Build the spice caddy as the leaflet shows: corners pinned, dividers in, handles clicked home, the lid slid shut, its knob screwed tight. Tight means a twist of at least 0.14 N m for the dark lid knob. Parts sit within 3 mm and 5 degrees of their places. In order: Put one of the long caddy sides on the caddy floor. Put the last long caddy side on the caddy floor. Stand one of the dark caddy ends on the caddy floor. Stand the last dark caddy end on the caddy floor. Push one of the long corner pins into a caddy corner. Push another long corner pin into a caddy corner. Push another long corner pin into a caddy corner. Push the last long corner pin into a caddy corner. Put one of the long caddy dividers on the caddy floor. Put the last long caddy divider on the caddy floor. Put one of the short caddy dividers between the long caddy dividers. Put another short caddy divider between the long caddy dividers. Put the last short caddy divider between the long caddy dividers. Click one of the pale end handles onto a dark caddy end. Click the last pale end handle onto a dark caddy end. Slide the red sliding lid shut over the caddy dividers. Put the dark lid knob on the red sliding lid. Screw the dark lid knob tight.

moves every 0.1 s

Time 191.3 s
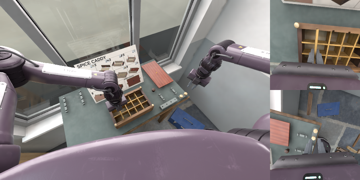C558 R594642343500600500575500434018e621543280 L474655309500600500588500547005e412547297

L499512498
L499512499
L499512499
L499512499
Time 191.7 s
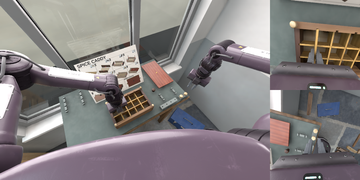C558 R594642343500600500575500434018e621543280 L474661309500600500588500547005e413551298

L499511498
L499510498
L499507499
L499503499
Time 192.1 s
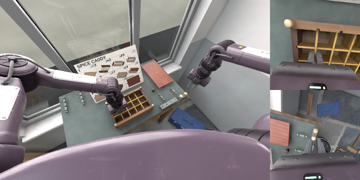C558 R594642343500600499575500434018e620543280 L474665309500600500588500547005e414554298

hold
L499500498
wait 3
L499500499500500500515
L499500499500500500512
hold
